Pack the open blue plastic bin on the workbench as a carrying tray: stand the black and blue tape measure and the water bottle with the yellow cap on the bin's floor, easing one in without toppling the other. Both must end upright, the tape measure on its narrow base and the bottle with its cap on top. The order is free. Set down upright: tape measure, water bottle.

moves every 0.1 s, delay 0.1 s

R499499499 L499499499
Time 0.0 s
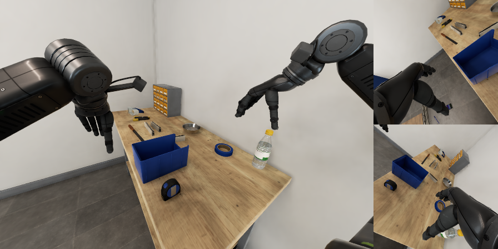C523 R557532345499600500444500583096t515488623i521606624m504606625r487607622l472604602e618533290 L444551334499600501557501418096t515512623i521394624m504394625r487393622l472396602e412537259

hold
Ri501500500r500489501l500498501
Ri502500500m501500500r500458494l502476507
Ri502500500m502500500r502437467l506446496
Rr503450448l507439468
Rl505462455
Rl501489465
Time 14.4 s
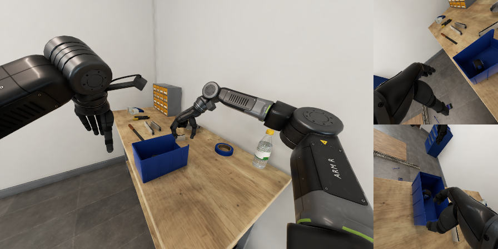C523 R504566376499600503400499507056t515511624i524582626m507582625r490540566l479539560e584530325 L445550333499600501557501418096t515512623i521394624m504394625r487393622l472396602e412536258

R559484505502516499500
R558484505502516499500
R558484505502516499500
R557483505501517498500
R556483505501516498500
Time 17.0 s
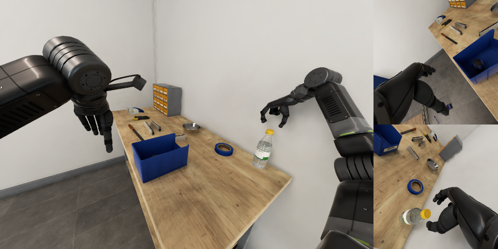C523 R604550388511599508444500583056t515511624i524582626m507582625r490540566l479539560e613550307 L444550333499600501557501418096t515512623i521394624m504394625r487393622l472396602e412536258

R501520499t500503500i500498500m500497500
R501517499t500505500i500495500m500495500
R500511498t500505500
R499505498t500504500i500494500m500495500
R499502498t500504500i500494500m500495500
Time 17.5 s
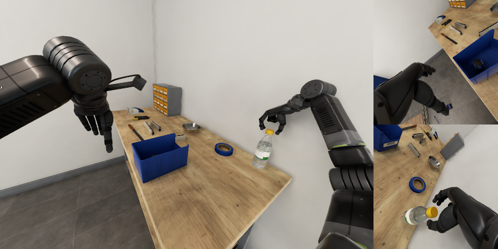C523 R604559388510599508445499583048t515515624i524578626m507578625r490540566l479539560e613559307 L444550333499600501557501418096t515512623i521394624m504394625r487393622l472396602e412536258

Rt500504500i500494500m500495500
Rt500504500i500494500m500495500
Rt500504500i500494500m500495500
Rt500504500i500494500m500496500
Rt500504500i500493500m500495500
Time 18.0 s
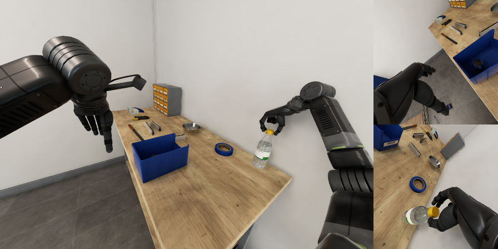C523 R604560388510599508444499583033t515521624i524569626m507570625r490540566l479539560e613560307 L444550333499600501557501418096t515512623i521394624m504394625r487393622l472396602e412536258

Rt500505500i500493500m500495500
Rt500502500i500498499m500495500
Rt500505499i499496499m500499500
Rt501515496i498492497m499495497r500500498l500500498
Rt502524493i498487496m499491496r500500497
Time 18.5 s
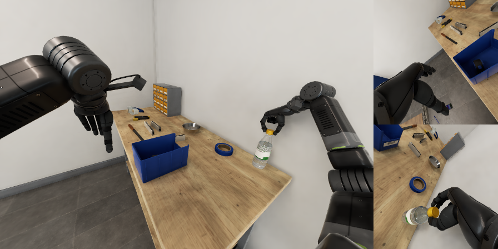C523 R604560388510599508444499583026t515523625i524564626m507565626r490540566l479539560e613560307 L444550333499600501557501418096t515512623i521394624m504394625r487393622l472396602e412536258

Rt502526491i498486495m499489495r500500497l500500497
R500495498i498486496m500488496r500500497
R499490499t502525492m500488495r500500497l501500497
R499480499r500500497
R499469497i497486495m499487495r500500497l501501498
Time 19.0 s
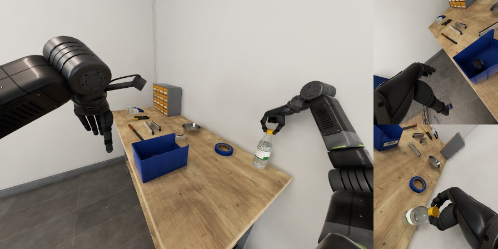C523 R604559388510599507445500583023t515526624i525562626m507566625r490540562l479539556e613559307 L444550333499600501557501418096t515512623i521394624m504394625r487393622l472396602e412536258

R496457495r500501497l500500498
R491449495
R483446496r500501498l500500498e486454502
R474449497
R463457498
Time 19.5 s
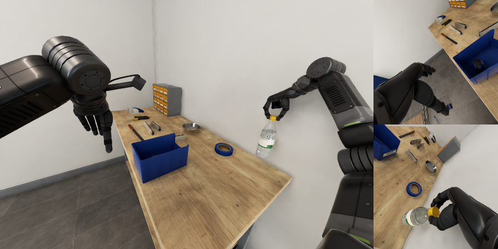C523 R601540388510599507444500583022t515526624i525562626m506565625r490541558l479540553e610540307 L444551333499600501557501418096t515512623i521394624m504394625r487393622l472396602e411537258

R453466498501500500500r500501498l500501499
R447477498
R444486497
R443493497
R441495497
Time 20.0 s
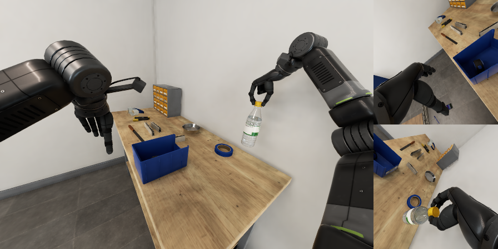C523 R578526388511599508444499583022t515526624i524562626m506565625r490542556l479541551e602528309 L444551334499600501557501418096t515512623i521394624m504394625r487393622l472396602e411537258

R441497498
R441497498
R443497497
R444496495
R444495495
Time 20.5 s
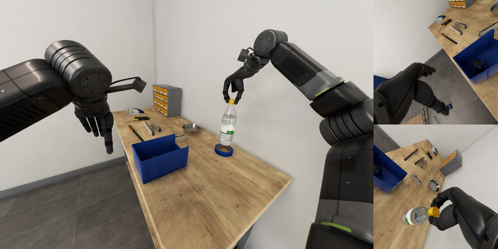C523 R548526387511599508444500583022t515526624i524562626m506565625r490542556l479541551e594521312 L444551334499600501557501418096t515512623i521394624m504394625r487393622l472396602e412537258

R441494496
R440494497
R440494498e462487510
R441495497501499500500e460489509
R442495497e458489507
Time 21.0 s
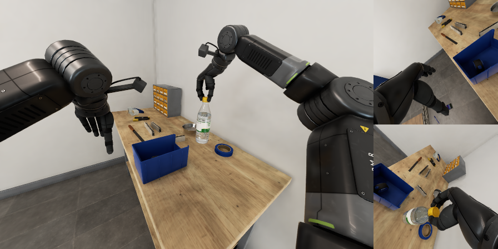C523 R519524386511599508444499583022t515526624i524562626m506565625r490542556l479541551e578512316 L444551334499600501557501418096t515512623i521394624m504394625r487393622l472396602e412537258

R445494497e457489505
R448494497e457492505
R456498497e464501509
R467504497e476510513
R480509498e488513512
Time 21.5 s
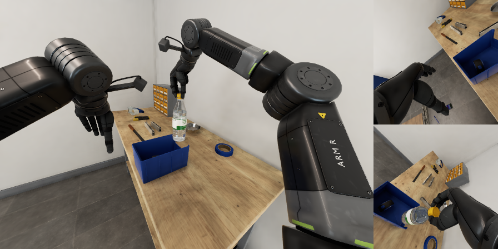C523 R492523385511599509444499583022t515526624i524562626m506565625r490542556l479541551e558507319 L445551334499600501557501418096t515512623i521394624m504394625r487393622l472396602e413537258

R491509498
R497505498
hold
R499498497500500500500
hold
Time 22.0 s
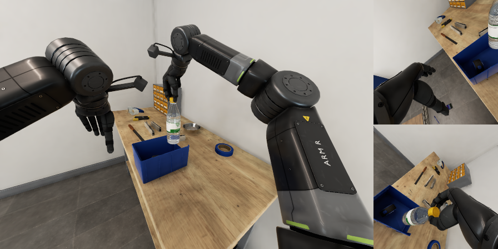C523 R487527385511599509444499583022t515526624i524562626m506565625r490542556l479541551e555511322 L445551333499600501557501418096t515512623i521394624m504394625r487393622l472396602e413536258

hold
hold
hold
hold
hold
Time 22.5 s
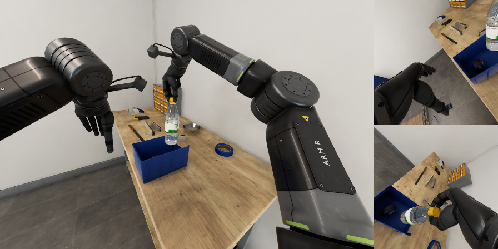C523 R487527385511599508444499583022t515526624i524562626m506565625r490542556l479541551e555511322 L445551333499600501557501418096t515512623i521394624m504394625r487393622l472396602e413537258

hold
hold
hold
hold
hold
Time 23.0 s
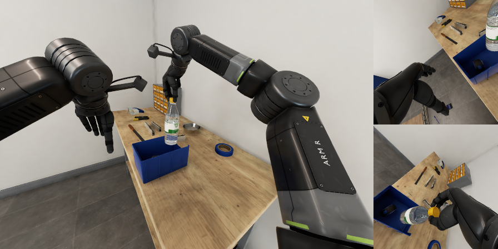C523 R487527385511599508444499583022t515526624i524562626m506565625r490542556l479541551e555511322 L445551333499600501557501418096t515512623i521394624m504394625r487393622l472396602e413537258

hold
R499506498
R498517498
R497530498
R498538499499500500500t501525492m500487494r499501500l500501500
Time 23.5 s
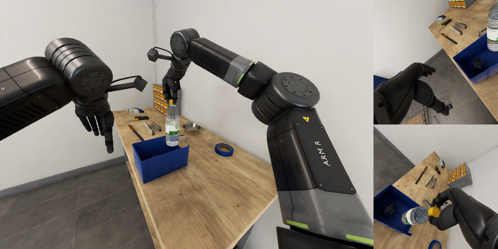C523 R486531385511599508444499583022t515526624i524562626m506565625r490542556l479541551e557512323 L445551333499600501557501418096t515512623i521394624m504394625r487393622l472396602e413537258

R498543499
R499543498
R498537497
R499529497
R499518497
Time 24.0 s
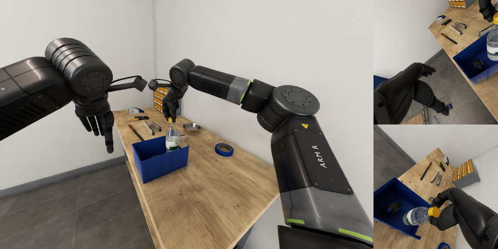C523 R485552385511599507444500583022t514526624i524561625m507565625r490543556l478542551e563519326 L445551333499600501557501418096t515512623i521394624m504394625r487393622l472396602e413537258

R499510498
R499505498
R500504499e500506504
hold
hold
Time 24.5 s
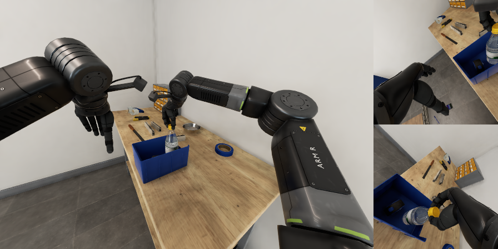C523 R485559385511599507444500583022t514526624i524561625m507565625r490543556l478542551e565521327 L445551333499600501557501418096t515512623i521394624m504394625r487393622l472396602e413537258

hold
Rt503525492
hold
R500500498t502513497i498494498m500493497
Rt499500500i500499500m500499500
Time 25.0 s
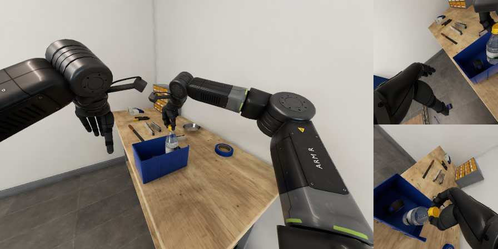C523 R485559385511599507444500583022t514526624i524561625m507565625r490543556l478542551e564522328 L444551334499600501557501418096t515512623i521394624m504394625r487393622l472396602e412537258

Rt500499500i500501500m500501500
Rt500499500i500502500m500502500
Rt500499500i500502500m500503500
Rt500498500i500503500m500503500
Rt501493500i500511500m500508500r500499502l501498502
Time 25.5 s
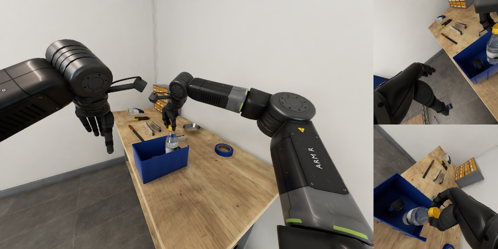C523 R485560385511599507444500583028t514523625i524563626m507567625r490543556l478542551e564522328 L444551334499600501557501418096t515512623i521394624m504394625r487393622l472396602e412537259

Rt501488499i500516500m500513500r500498506l501498503
R500494498t501489500i499515500m500512500r500499505l500498506
R500487499t500494500r500499503l500499505
R500476498t500499500r500500502
R501466497r500500502
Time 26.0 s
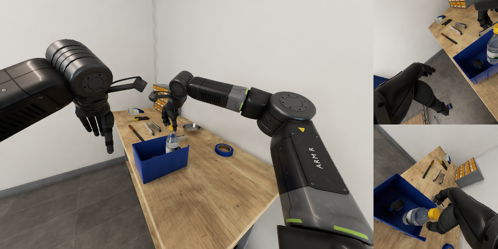C523 R485558385511599507444500583056t515510624i524581626m507582625r490541562l478539557e564522328 L444551334499600501557501418096t515512623i521394624m504394625r487393622l472396602e412537259

R506460491r500500502l501500502
R515460482r500500502
R522466475r500500502
R526475471
R523483474
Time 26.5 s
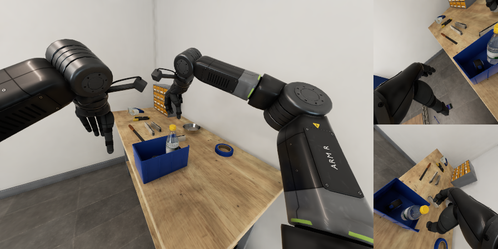C523 R491541380510599508444499583056t515511624i523582626m507582625r490541565l479539559e567516323 L445551334499600501557501418096t515512623i521394624m504394625r487393622l472396602e413537259

R517489480r500499501
R510494488
R503497494
hold
hold
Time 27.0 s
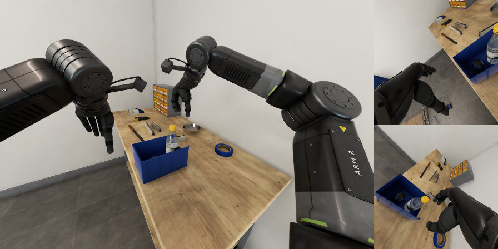C523 R498536372510599508444500583056t515511624i523582626m507582625r490540566l479539560e575515320 L444551334499600501557501418096t515512623i521394624m504394625r487393622l472396602e412537259

hold
hold
hold
hold
hold
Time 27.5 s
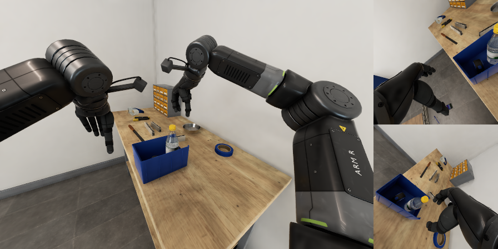C523 R498536372511599507444500583056t515511624i523582626m507582625r490540566l479539560e575515320 L444551334499600501557501418096t515512623i521394624m504394625r487393622l472396602e412537259

hold
hold
hold
hold
hold
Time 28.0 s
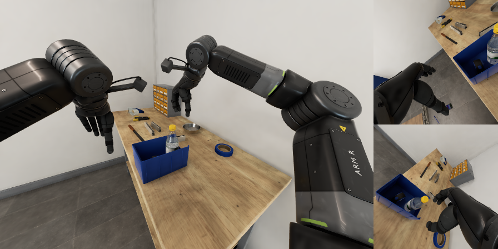C523 R498536372511599507444500583056t515511624i523582626m507582625r490540566l479539560e575515320 L444551334499600501557501418096t515512623i521394624m504394625r487393622l472396602e412537259

done
